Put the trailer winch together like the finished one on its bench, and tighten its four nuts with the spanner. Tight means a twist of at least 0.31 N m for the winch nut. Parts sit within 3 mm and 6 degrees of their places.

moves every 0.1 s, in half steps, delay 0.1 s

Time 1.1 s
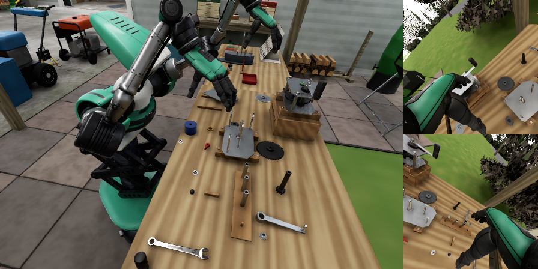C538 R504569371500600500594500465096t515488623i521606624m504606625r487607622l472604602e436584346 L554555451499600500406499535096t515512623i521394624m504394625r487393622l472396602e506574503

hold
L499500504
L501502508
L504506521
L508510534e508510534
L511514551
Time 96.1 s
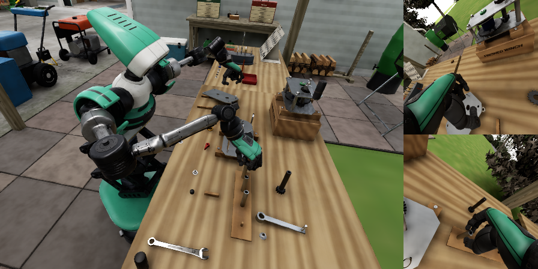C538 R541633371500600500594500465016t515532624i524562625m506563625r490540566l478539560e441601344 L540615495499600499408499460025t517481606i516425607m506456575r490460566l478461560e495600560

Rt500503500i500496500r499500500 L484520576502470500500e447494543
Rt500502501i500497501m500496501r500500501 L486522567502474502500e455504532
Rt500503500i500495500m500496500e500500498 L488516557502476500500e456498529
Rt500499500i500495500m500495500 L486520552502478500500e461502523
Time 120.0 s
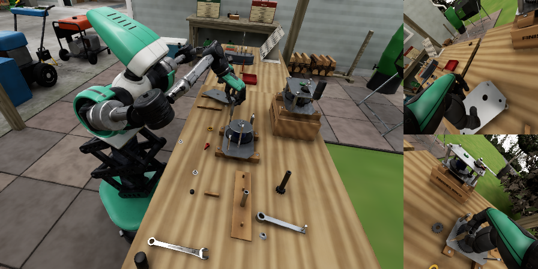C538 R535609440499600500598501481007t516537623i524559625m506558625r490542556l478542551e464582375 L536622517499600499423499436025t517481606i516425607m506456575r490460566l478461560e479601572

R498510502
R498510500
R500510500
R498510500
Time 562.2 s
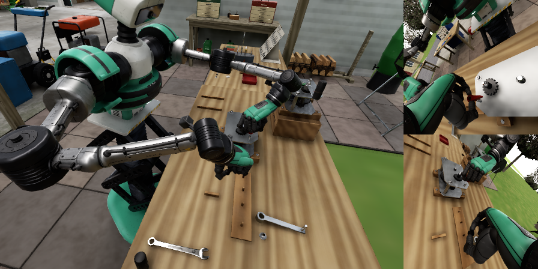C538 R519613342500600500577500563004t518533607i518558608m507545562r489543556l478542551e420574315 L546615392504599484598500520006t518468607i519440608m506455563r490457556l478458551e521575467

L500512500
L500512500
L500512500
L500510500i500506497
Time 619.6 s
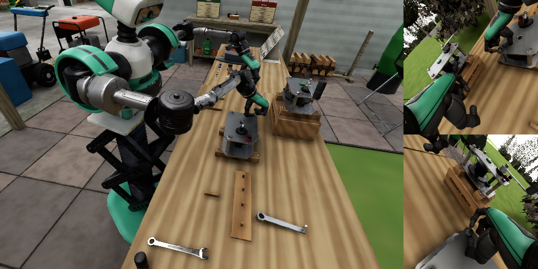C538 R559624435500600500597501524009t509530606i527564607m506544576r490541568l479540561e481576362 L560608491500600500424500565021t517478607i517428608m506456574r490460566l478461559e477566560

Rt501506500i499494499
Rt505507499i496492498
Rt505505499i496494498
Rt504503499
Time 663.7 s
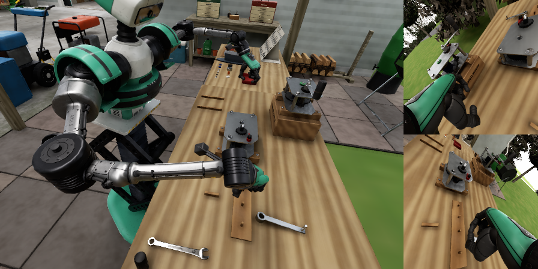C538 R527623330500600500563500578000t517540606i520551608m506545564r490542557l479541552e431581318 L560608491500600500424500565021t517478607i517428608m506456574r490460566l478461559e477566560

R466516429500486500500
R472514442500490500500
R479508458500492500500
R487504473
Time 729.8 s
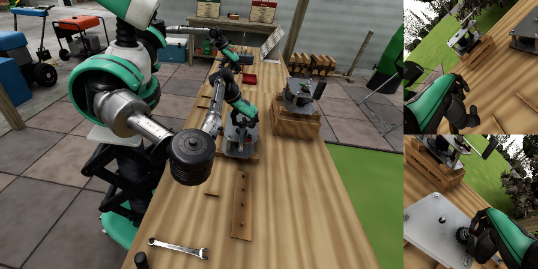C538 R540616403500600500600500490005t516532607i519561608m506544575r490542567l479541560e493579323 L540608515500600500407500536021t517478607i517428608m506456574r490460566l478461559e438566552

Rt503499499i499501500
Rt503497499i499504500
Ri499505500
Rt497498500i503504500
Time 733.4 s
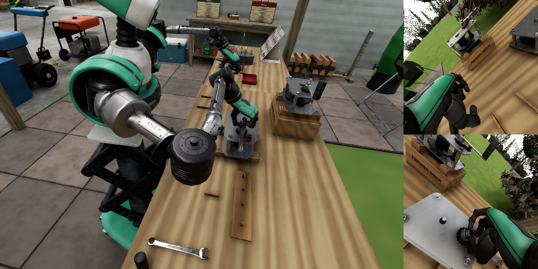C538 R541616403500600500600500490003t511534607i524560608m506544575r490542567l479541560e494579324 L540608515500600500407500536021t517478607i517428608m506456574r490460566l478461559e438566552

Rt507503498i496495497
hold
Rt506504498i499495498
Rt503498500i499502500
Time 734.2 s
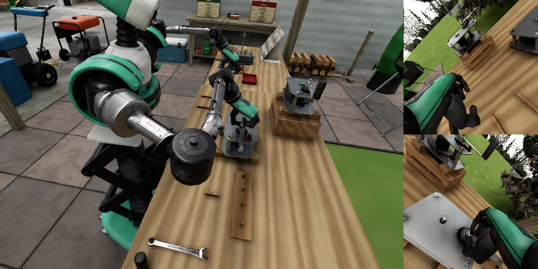C538 R540616404500600500600500490011t517529607i519566607m506544575r490542567l479541560e494579324 L540608515500600500407500536021t517478607i517428608m506456574r490460566l478461559e438566552

Rt488503500i512496500
Rt491504500i508495500
Rt497504500i502495500
Rt502506499i497494499
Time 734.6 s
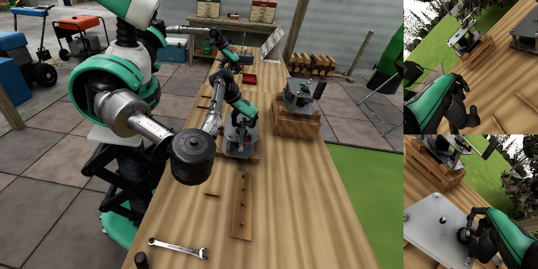C538 R540616403500600500600500490006t505532607i530561608m506544575r490542567l479541560e494579324 L540608515500600500407500536021t517478607i517428608m506456574r490460566l478461559e438566552

Rt505507498i496493498
Rt505505499i497495498
Rt505503499i497496498
Ri496497498
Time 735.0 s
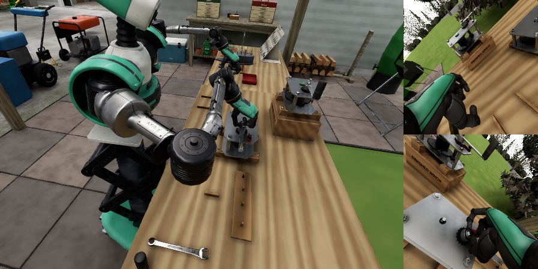C538 R541616404500600500600500490001t508536607i528558607m506544575r490542567l479541560e494579324 L540608515500600500407500536021t517478607i517428608m506456574r490460566l478461559e438566552

Rt505502498i495497498
Rt506502498i495497498
Rt507502498i495496498
Rt507503498i495496498
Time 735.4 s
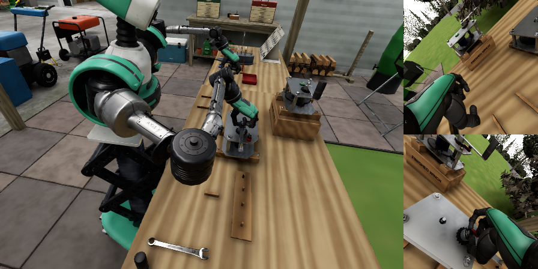C538 R540616403500600500600500490004t512533607i523561608m506544575r490542567l479541560e494579324 L540608515500600500407500536021t517478607i517428608m506456574r490460566l478461559e438566552

Rt506503497
Rt506504497
Rt503498499i499501499
Rt503497499i499504499
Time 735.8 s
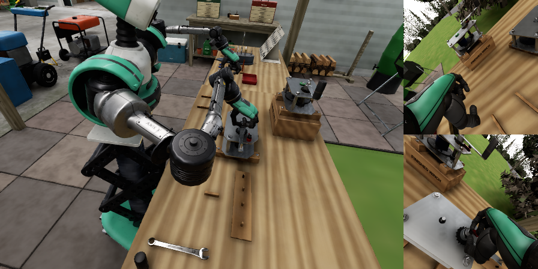C538 R540616403500600500600500490005t516532607i519561608m506544575r490542567l479541560e493579323 L540608515500600500407500536021t517478607i517428608m506456574r490460566l478461559e438566552

Rt503497500i499505500
Rt498498500i502504500
Rt492500500i507501500
Rt488502500i511497500
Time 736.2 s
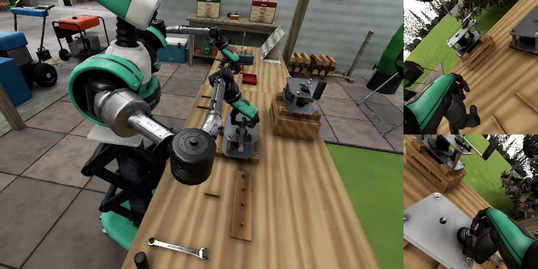C538 R540616404500600500600500490011t515529607i521566608m506544575r490542567l479541560e494579324 L540608515500600500407500536021t517478607i517428608m506456574r490460566l478461559e438566552

Rt488503500i509495500
Rt494504500i504495500
Rt500505499i499494499
Rt505507499i497493498
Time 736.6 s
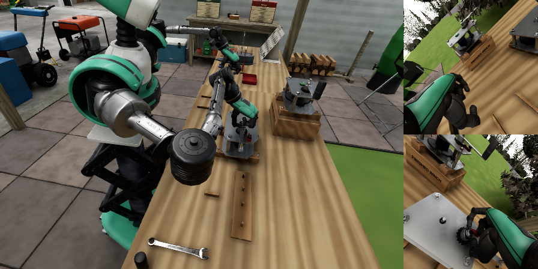C538 R540616404500600500600500490005t505533607i529561608m506544575r490542567l479541560e494579324 L540608515500600500407500536021t517478607i517428608m506456574r490460566l478461559e438566552

Rt506505499i496494498
hold
Rt505503499i496496498
Rt506503499i496496498
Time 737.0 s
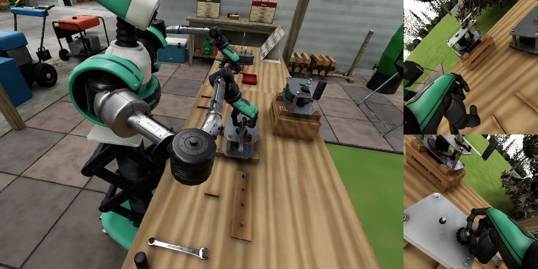C538 R541616403500600500600500490002t508535607i527559608m506544575r490542567l479541560e494579324 L540608515500600500407500536021t517478607i517428608m506456574r490460566l478461559e438566552

Rt507503498i495496497
Rt508503498i495496497
R500502500t508503497i495496497
Rt507504497i495495497
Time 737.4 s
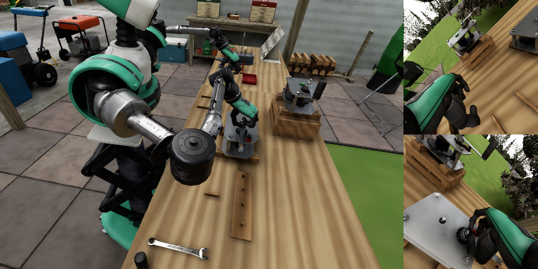C538 R540616403500600500600500490005t512533608i523561609m506544575r490542567l479541560e494579324 L540608515500600500407500536021t517478607i517428608m506456574r490460566l478461559e438566552

Rt506504497
Rt503499499i499500499
Rt502498499i500502499
Rt501497499i499505500
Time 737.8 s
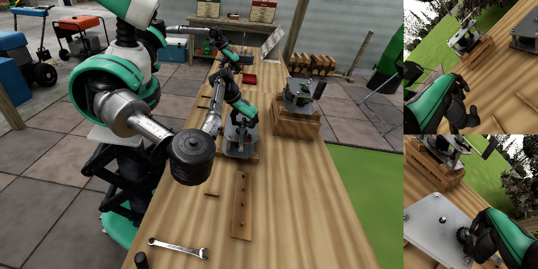C538 R540616403500600500600500490007t518531607i518562608m506544575r490542567l479541560e493579323 L540608515500600500407500536021t517478607i517428608m506456574r490460566l478461559e438566552

Rt499498500i500504500
Rt494499500i505502500
Rt490501500i510498500
Rt488502500i511496500
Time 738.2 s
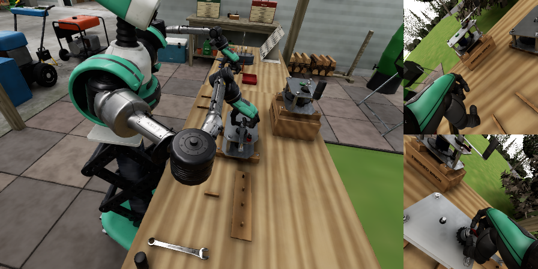C538 R541616403500600500600500490011t513529606i523565608m506544575r490542567l479541560e494579324 L540608515500600500407500536021t517478607i517428608m506456574r490460566l478461559e438566552

Rt492504500i507495500
Rt498505500i501494499
Rt503507499i497493498
Rt505507499i496493498
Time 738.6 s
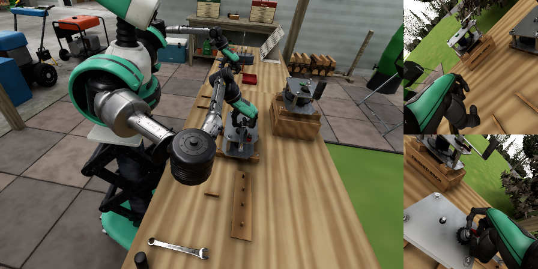C538 R541616403500600500600500490003t506534607i529559607m506544575r490542567l479541560e494579324 L540608515500600500407500536021t517478607i517428608m506456574r490460566l478461559e438566552

Rt504504499i496495499
Rt505503499i496496498
Rt506503498i496496497
Rt506503498i495496497
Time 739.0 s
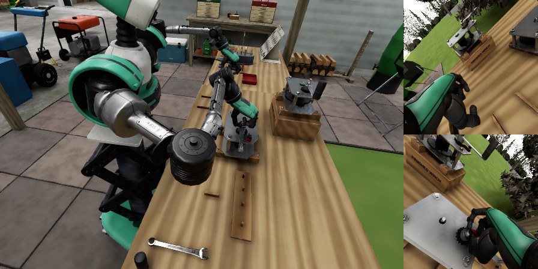C538 R541616403500600500600500490002t508535607i527559608m506544575r490542567l479541560e494579324 L540608515500600500407500536021t517478607i517428608m506456574r490460566l478461559e438566552

Rt507503498i495497498
Rt507503498i495497498
Rt508503498i496496498
Rt507503498i496496498
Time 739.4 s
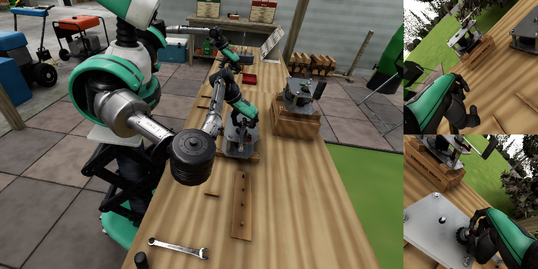C538 R541616403500600500600500490004t513533607i521561608m506544575r490542567l479541560e493579323 L540608515500600500407500536021t517478607i517428608m506456574r490460566l478461559e438566552

Rt506503498
Rt504498499i499502499
Rt503497499i499505499
Rt502496500
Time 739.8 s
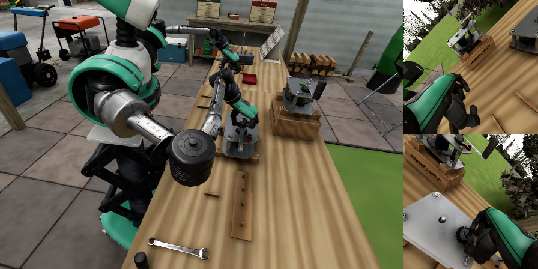C538 R540616403500600500600500490006t516532607i518561607m506544575r490542567l479541560e493579323 L540608515500600500407500536021t517478607i517428608m506456574r490460566l478461559e438566552

Rt498498500i503503500
Rt491500500i508500500
Rt488502500i511497500
Rt489503500i509496500
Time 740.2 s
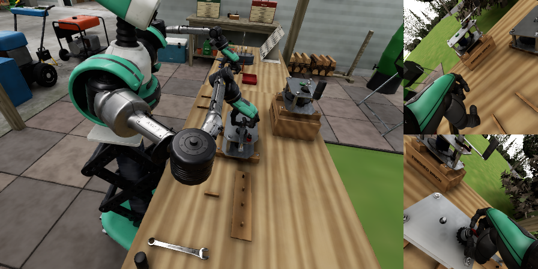C538 R540616404500600500600500490010t512529606i524565607m506544575r490542567l479541560e494579324 L540608515500600500407500536021t517478607i517428608m506456574r490460566l478461559e438566552

Rt496504500i504495500
Rt502506499i499493499
Rt505507499i496492499
Rt505505499i496494498
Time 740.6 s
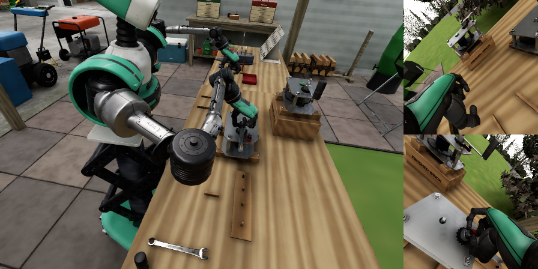C538 R541616403500600500600500490001t507535606i529558607m506544575r490542567l479541560e494579324 L540608515500600500407500536021t517478607i517428608m506456574r490460566l478461559e438566552

Ri496496498
Rt505503499
Rt506503498i495497497
Rt507503498i495497497
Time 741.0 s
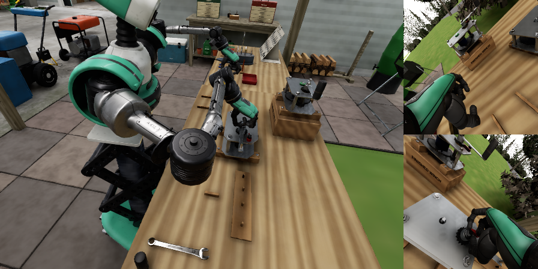C538 R541616403500600500600500490002t508534607i527559608m506544575r490542567l479541560e494579324 L540608515500600500407500536021t517478607i517428608m506456574r490460566l478461559e438566552

Rt508503498i495497497
Rt508503498i495496497
Rt508503497i496495497
hold
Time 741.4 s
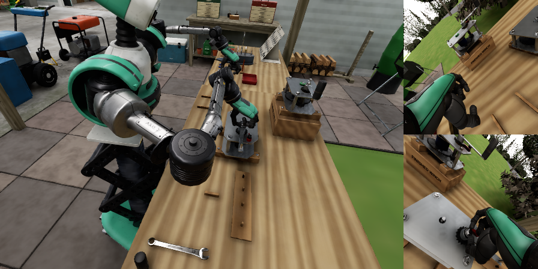C538 R540616403500600500600500490006t516532607i519562608m506544575r490542567l479541560e493579323 L540608515500600500407500536021t517478607i517428608m506456574r490460566l478461559e438566552

Rt503499499i499500499
Rt502498499i499503500
Rt501497499i499505500
Rt498498500i501504500
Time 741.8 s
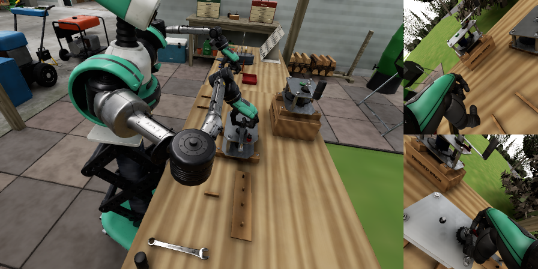C538 R540616403500600500600500490009t519530606i518564608m506544575r490542567l479541560e493579324 L540608515500600500407500536021t517478607i517428608m506456574r490460566l478461559e438566552

Rt493499500i506501500
Rt489501500i511497500
Rt488503500i510495500
Rt493504500i505495499
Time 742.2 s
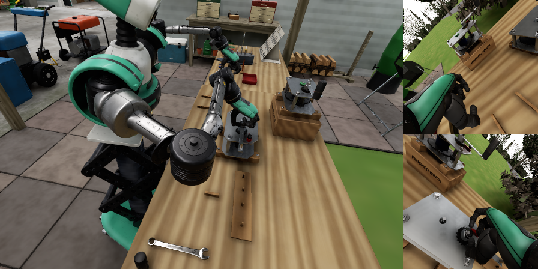C538 R541616403500600500600500490010t509530606i526564608m506544575r490542567l479541560e494579324 L540608515500600500407500536021t517478607i517428608m506456574r490460566l478461559e438566552

Rt499505500i500494499
Rt504507499i497493498
Rt505507499i496493499
Rt505504499i497496499
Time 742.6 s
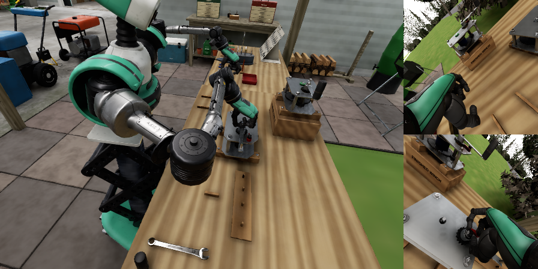C538 R540616403500600500600500490000t507536607i527556607m506544575r490542567l479541560e493579324 L540608515500600500407500536021t517478607i517428608m506456574r490460566l478461559e438566552

Rt505503499i497498499
Rt506502498
Rt506502498i496499498
Rt507502498i496499498
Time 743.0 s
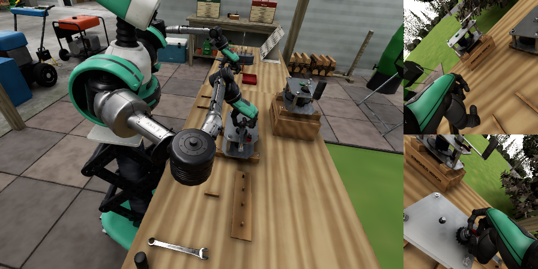C538 R540616403500600500600500490001t509535607i525557607m506544575r490542567l479541560e493579323 L540608515500600500407500536021t517478607i517428608m506456574r490460566l478461559e438566552

Rt508502498i495499499
Rt508502498i496498499
Rt507503498
Rt505503497
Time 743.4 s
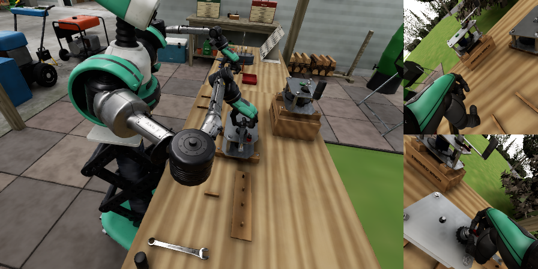C538 R540616403500600500600500490004t515533607i519559607m506544575r490542567l479541560e493579323 L539608515500600500407500536021t517478607i517428608m506456574r490460566l478461559e438566552

Rt503498499i499504501
Rt502496499i499507501
hold
Rt496498500i504504500
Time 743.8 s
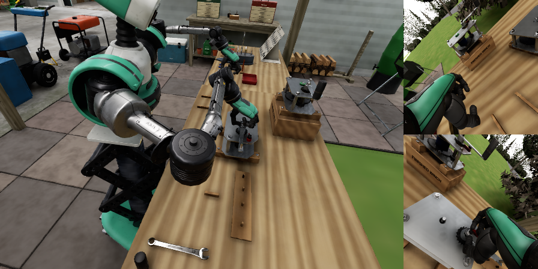C538 R540616403500600500600500490009t519530606i518564608m506544575r490542567l479541560e493579324 L540608515500600500407500536021t517478607i517428608m506456574r490460566l478461559e438566552

Rt490501500i509499500
Rt487502500i511496500
Rt490503500i507495500
Rt496504500i502495499
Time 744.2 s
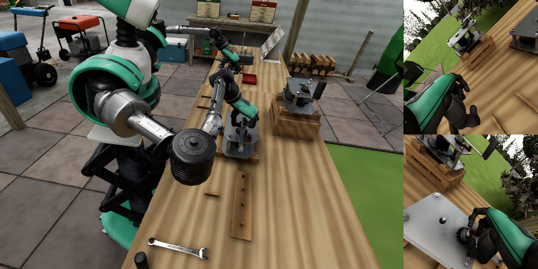C538 R541616403500600500600500490008t507530606i528563608m506544575r490542567l479541560e494579324 L540608515500600500407500536021t517478607i517428608m506456574r490460566l478461559e438566552

Rt503507499i498493498
Rt505508499i496493498
Rt505505499
R500500500t505503499
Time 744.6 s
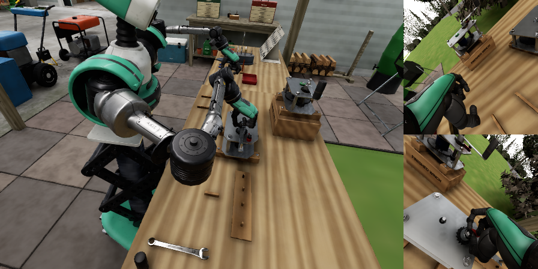C538 R540616403500600500600500490000t507536607i527557607m506544575r490542567l479541560e493579324 L540608515500600500407500536021t517478607i517428608m506456574r490460566l478461559e438566552

Ri497498499
Rt506502499i496498499
Rt507502498i495499498
Rt508502498i496498498
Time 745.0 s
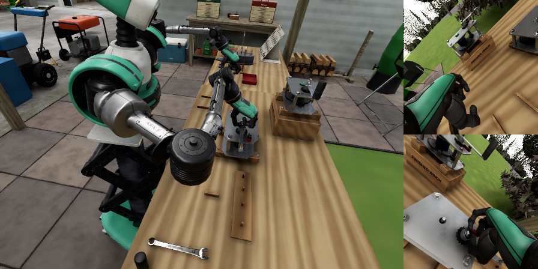C538 R540616403500600500600500490002t509534607i524558608m506544575r490542567l479541560e493579324 L540608515500600500407500536021t517478607i517428608m506456574r490460566l478461559e438566552

Rt508503498i496498498
Rt507503498i497497499
hold
Rt502498499i498503501
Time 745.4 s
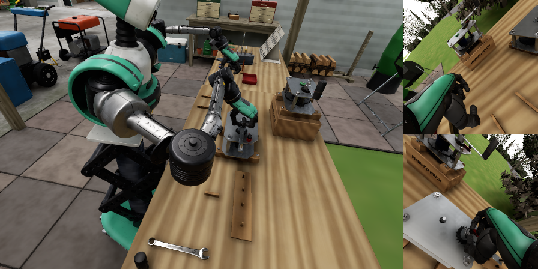C538 R540616403500600500600500490004t517532608i519559607m506544575r490542567l479541560e493579323 L540608515500600500407500536021t517478607i517428608m506456574r490460566l478461559e438566552

Rt502497499i499506501
Rt501497499i499507501
Rt498498500i502505501
Rt492500500i507501500
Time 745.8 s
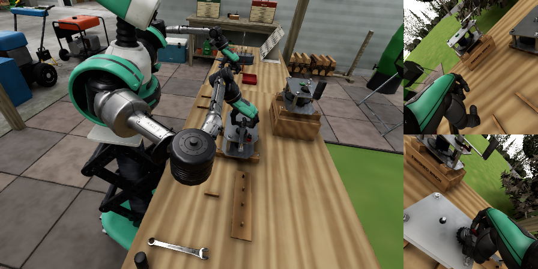C538 R541616403500600500600500490010t519529607i518565608m506544575r490542567l479541560e493579324 L540608515500600500407500536021t517478607i517428608m506456574r490460566l478461559e438566552

Rt488502500i511497500
Rt488503500i509496500
Rt494504500i504495500
Rt500505500i499494499
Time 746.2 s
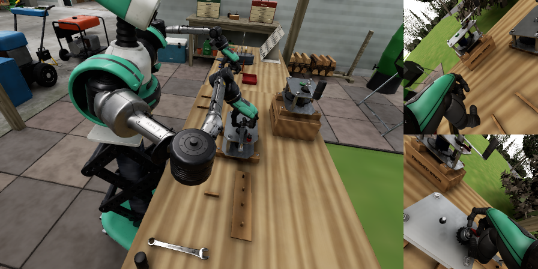C538 R540616403500600500600500490006t505532607i530561608m506544575r490542567l479541560e493579324 L540608515500600500407500536021t517478607i517428608m506456574r490460566l478461559e438566552

Rt504507499i496493498
Rt506505499i496494498
hold
Rt504502498i496496498
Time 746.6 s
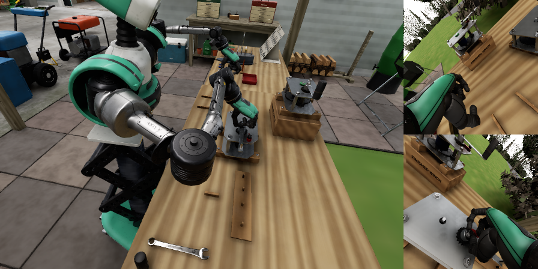C538 R541616403500600500600500490000t508536607i527558608m506544575r490542567l479541560e494579324 L540608515500600500407499536021t517478607i517428608m506456574r490460566l478461559e438566552

Rt505502498i496497497
Rt506502498i495497497
Rt507502498i496497497
Rt507502498i495497498
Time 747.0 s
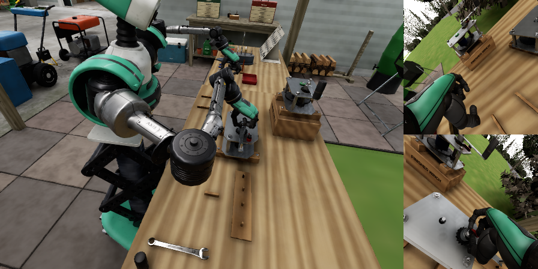C538 R541616403500600500600500490003t511534607i523560608m506544575r490542567l479541560e493579324 L540608515500600500407499536021t517478607i517428608m506456574r490460566l478461559e438566552

Rt508503498
hold
Rt505498500i499500500
Rt504497500i499503500
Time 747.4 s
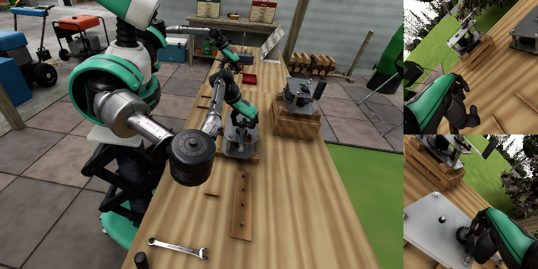C538 R540616403500600500600500490005t516533607i519561608m506544575r490542567l479541560e493579323 L540608515500600500407500536021t517478607i517428608m506456574r490460566l478461559e438566552

Rt504496500i499505500
Rt500497499i500505499
Rt494499500i505502500
Rt489501500i509498500
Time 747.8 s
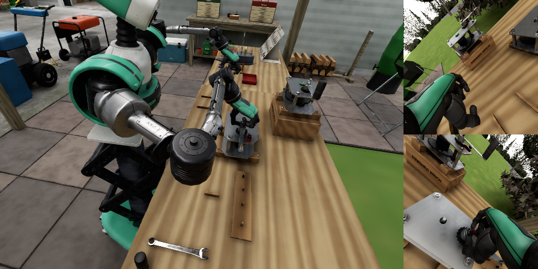C538 R540616404500600500600500490011t517529607i520566608m506544575r490542567l479541560e494579324 L540608515500600500407500536021t517478607i517428608m506456574r490460566l478461559e438566552

Rt488503500i511496500
Rt492504500i507495500
Rt498505499i501495499
Rt503506499i497493498
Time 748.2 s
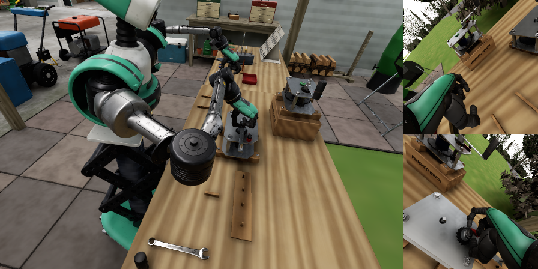C538 R540616403500600500600500490006t505532607i530561608m506544575r490542567l479541560e493579324 L540608515500600500407500536021t517478607i517428608m506456574r490460566l478461559e438566552

Rt505507499i496493498
Rt505504500
Ri497498499
Rt505502499i496498499
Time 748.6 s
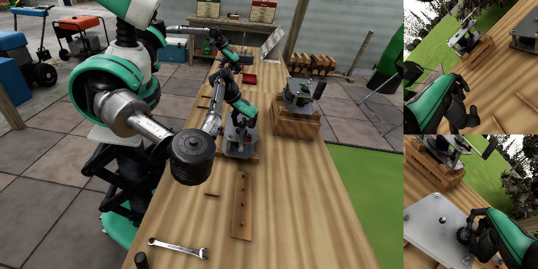C538 R540616403500600500600500490000t508536607i527556607m506544575r490542567l479541560e493579324 L540608515500600500407500536021t517478607i517428608m506456574r490460566l478461559e438566552

Rt506502498i496499498
Rt507501498i496499499
Rt508502498i496499499
Rt508502498i496499499
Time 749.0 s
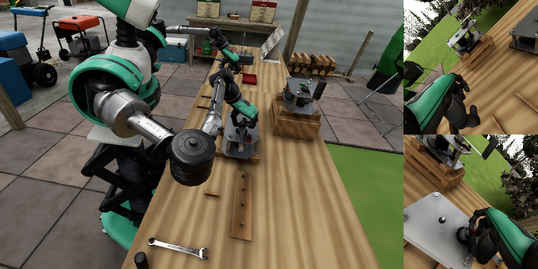C538 R540616403500600500600500490002t510534607i523558607m506544575r490542567l479541560e493579323 L540608515500600500407500536021t517478607i517428608m506456574r490460566l478461559e438566552

Rt508503498i497498499
hold
Rt504498499i499503500
Rt503496499i499506501
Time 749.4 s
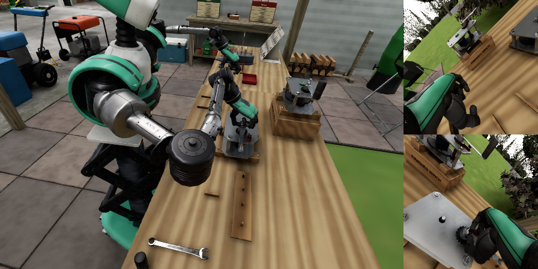C538 R540616403500600500600500490004t517533607i518559607m506544575r490542567l479541560e493579323 L539608515500600500407500536021t517478607i517428608m506456574r490460566l478461559e438566552

Ri499507500
Rt497498500i503504500
Rt491500500i508500500
Rt487502500i511496500
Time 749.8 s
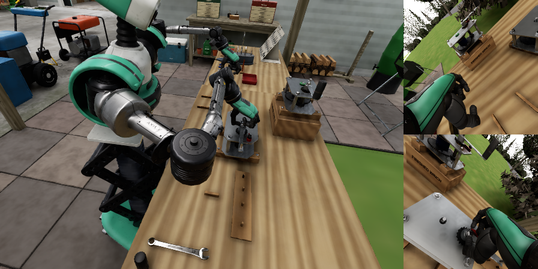C538 R541616404500600500600500490011t515529607i522566607m506544575r490542567l479541560e494579324 L540608515500600500407500536021t517478607i517428608m506456574r490460566l478461559e438566552

Rt489503500i509495500
Rt495504500i503495500
Rt501506499i498494499
Rt505507499i496493498
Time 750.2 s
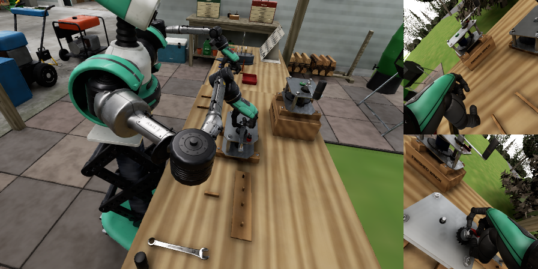C538 R541616403500600500600500490004t505533607i529560608m506544575r490542567l479541560e493579324 L540608515500600500407500536021t517478607i517428608m506456574r490460566l478461559e438566552

Rt506505499
Ri497497499
Rt505502499
Rt506502499i497499499
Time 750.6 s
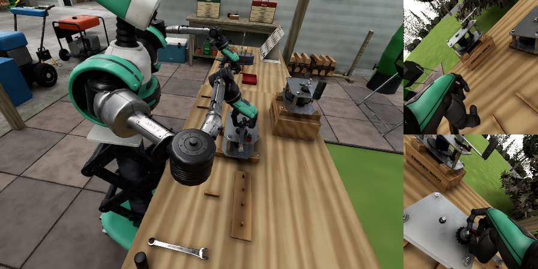C538 R540616403500600500600500490000t508536607i526557607m506544575r490542567l479541560e493579323 L540608515500600500407500536021t517478607i517428608m506456574r490460566l478461559e438566552

Rt507502499i496499499
Rt507502498i495499498
Rt508502498i495498498
Rt507503498
